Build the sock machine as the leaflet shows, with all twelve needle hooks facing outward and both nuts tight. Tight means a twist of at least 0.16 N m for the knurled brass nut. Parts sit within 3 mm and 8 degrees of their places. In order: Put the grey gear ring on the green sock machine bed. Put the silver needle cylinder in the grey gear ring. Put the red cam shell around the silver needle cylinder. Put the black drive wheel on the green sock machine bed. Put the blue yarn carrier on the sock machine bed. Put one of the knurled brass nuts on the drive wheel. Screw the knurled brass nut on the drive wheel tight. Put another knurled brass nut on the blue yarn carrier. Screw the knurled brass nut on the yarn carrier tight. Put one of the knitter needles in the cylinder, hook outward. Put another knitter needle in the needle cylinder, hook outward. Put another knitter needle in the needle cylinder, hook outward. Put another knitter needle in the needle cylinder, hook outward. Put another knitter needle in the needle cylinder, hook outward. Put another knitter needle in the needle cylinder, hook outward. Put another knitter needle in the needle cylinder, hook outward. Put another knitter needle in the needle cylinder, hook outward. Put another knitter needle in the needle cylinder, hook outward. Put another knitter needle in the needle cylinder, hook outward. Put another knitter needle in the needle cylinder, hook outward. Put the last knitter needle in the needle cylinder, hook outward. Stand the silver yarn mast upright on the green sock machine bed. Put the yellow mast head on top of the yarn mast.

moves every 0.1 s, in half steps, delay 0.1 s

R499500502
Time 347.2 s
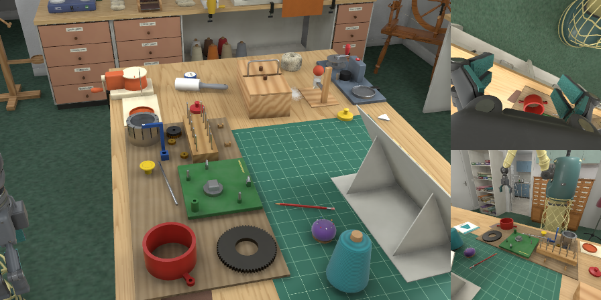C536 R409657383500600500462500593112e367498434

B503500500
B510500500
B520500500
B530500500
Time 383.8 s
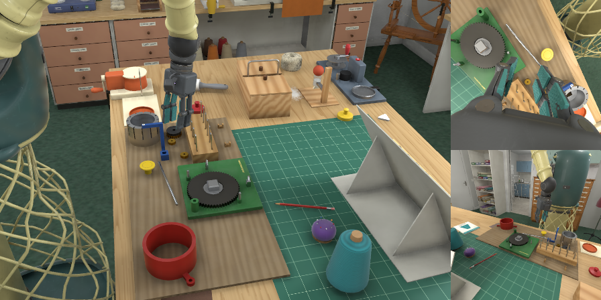C536 R467676537487598483421500561042e467516486

Re533544436
Re531546434
R484500515504492498500e522534466
R463498539505482497500e509510514
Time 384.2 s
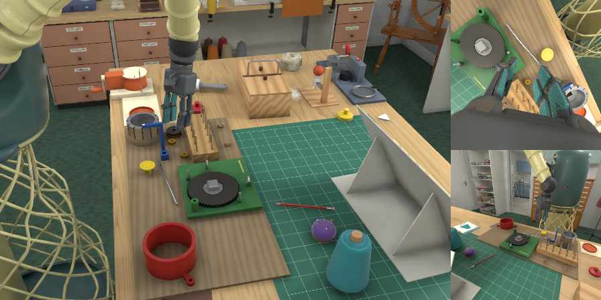C536 R467676537487598483420500560042e474527471

R444498557507476498500
R435502565508472497500
R433504564508472497500e496492574
R433506561510474498500
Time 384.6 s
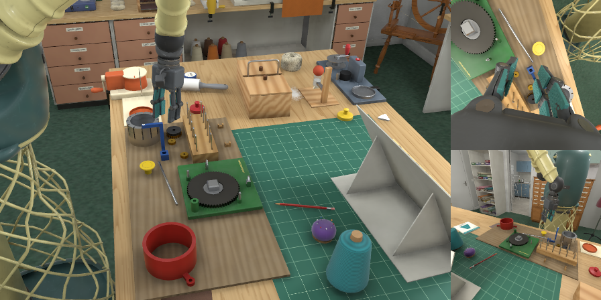C536 R455676549492599487410499544042e474525485

R434508560510474498500e492498576
R433508561510472498500
R432506565510472498500e487500576
R432504565510472498500
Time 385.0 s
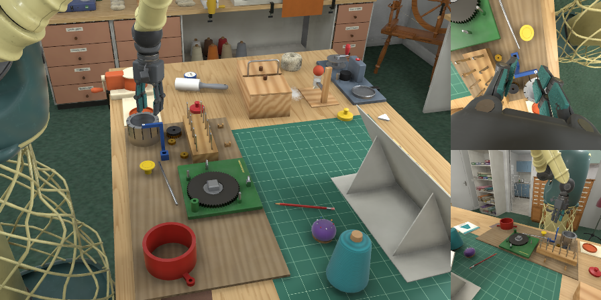C536 R441678563497600492403499525042e471525503

R436508561510474498500
R439512558510474498500e482508578
R447524552507476498500
R458540545506480500500
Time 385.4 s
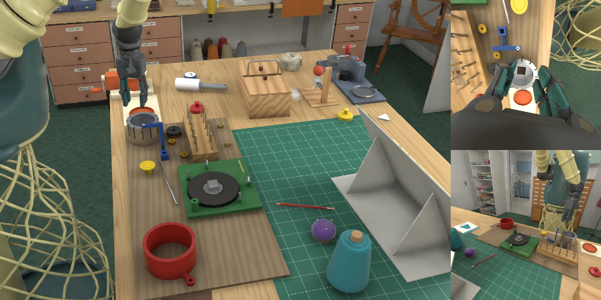C536 R429679575499600497400500508042e468525516

R471558536504482501500e499544574
R482574527502486501500
R491570519500490500500e519568548
R495554512500492500500e526562522
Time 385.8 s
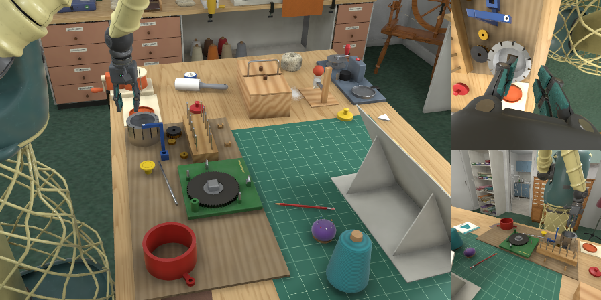C536 R421694583500600499400499493042e468538535

R498530506
R499512502
R499502502501500498500
hold
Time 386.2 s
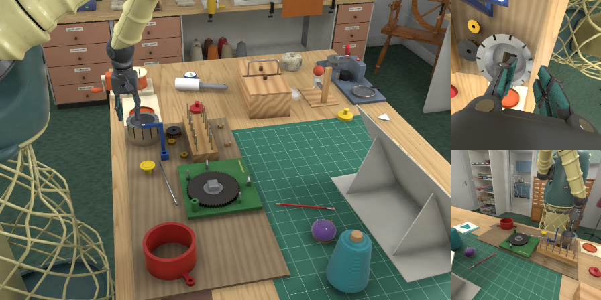C536 R421699585500600499400500490042e470543537

hold
hold
hold
hold
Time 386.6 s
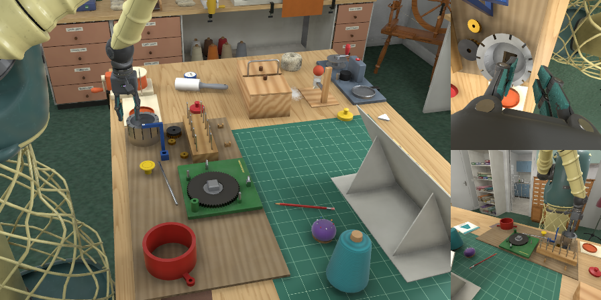C536 R421699585500600500400500490042e470543537

R501500498
R503500497
hold
hold
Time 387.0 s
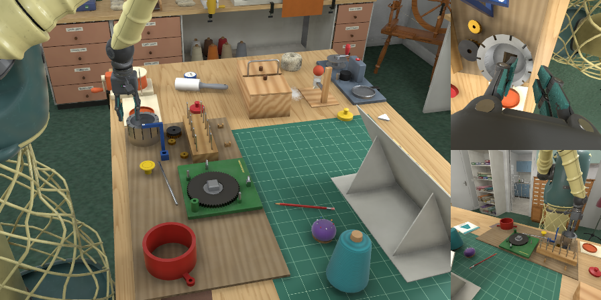C536 R421699584500600500400500490042e470543537

hold
R497506503
R496514502
R496524502
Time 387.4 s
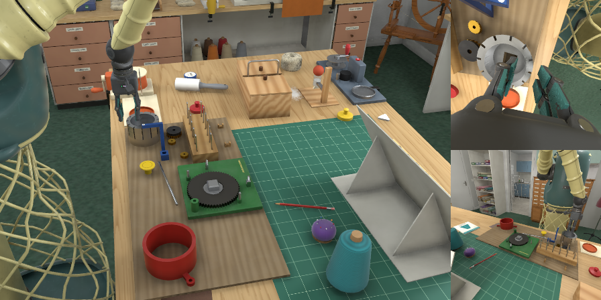C536 R421700584500600500400500490042e470543537

R496530502
R497532503e509532514
R499530502
R501524498
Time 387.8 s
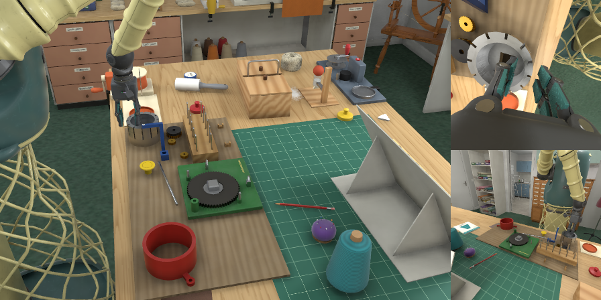C536 R420706585500600500400500490042e471548541

R500516497
R497508500
R499502502
hold
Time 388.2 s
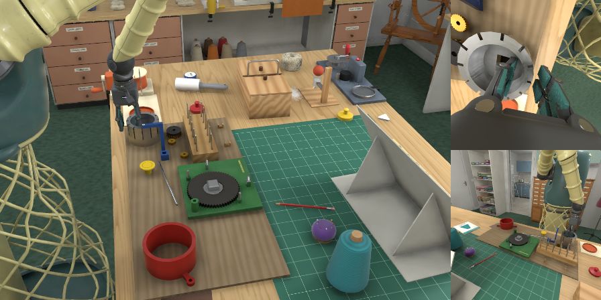C536 R420710585500600500400500490042e472552542

hold
R500500500500500500488
hold
hold
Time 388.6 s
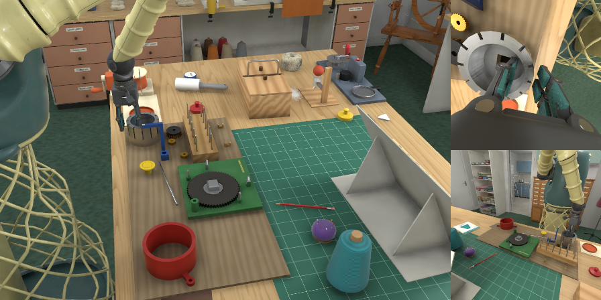C536 R420710585500600500400500490030e472552542

hold
R500498500500500500490
hold
hold
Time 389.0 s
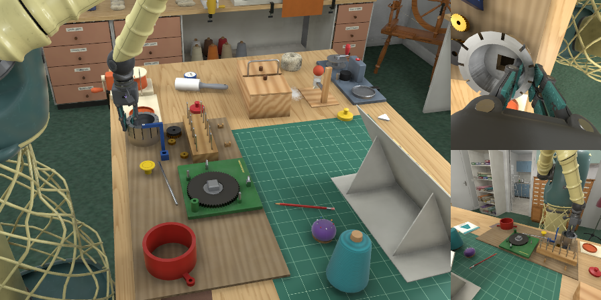C536 R421710585500600500400500490022e472552542

hold
R499500502500500500490
R499500502500500500490
R499500502500500500490
hold
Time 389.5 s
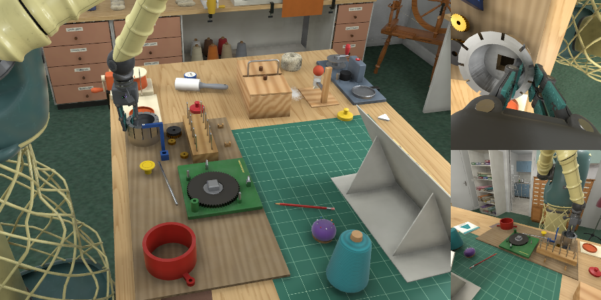C536 R421710585500600500400500491021e472552542

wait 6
R499494502
R499488502
R500480500
R500472500
R498468499
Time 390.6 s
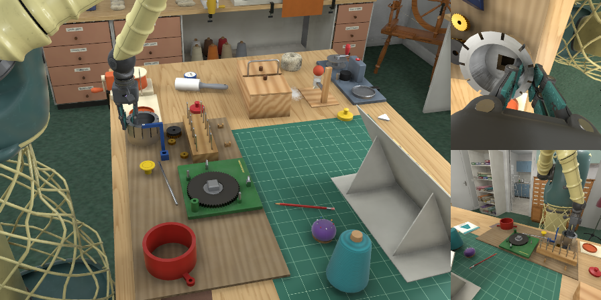C536 R421708585498600499400498491022e472551541

R498470499
R500468500
R502472501
hold
